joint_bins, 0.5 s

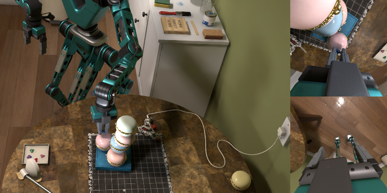R joints 103 6 -99 90 -77 82 -98, 407 50 188, 0 0 -100, 0 -100 0, 94. L joints 64 53 -42 45 58 -95 41, 511 571 111, 2 5 -100, 85 -53 -1, 17. Torso joints 156. Camera 1372 1267 1368, -62 -38 -68, -62 78 13

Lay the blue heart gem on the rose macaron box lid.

128 128 128 128 128 128 128 255 128 125 129 111 125 140 122 31 128
